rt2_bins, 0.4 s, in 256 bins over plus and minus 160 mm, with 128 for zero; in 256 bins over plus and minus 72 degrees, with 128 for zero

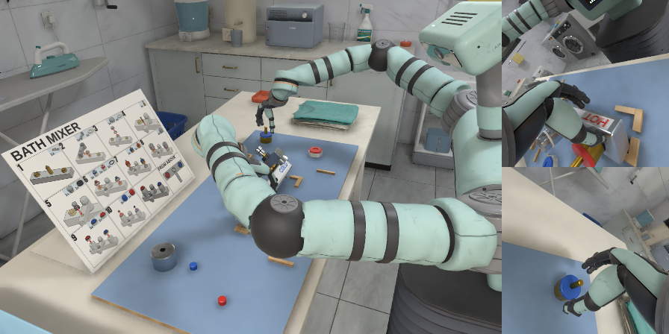R 697 -342 69, 0 0 -100, 80 -60 0, 61, tips 12 2 105, 20 76 106, 6 76 105. L 547 90 89, 0 0 -100, 59 81 0, 52, tips 13 -7 105, 20 -72 105, 5 -72 105. Base. Camera 264 759 587, 36 -79 -50, -92 -40 -3

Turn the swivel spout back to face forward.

0 128 128 128 128 128 128 61 128 128 128 128 128 128 128 128 128 129 129 130 128 128 128 90 128 128 128 128 128 128 128 128 128 128 128 128
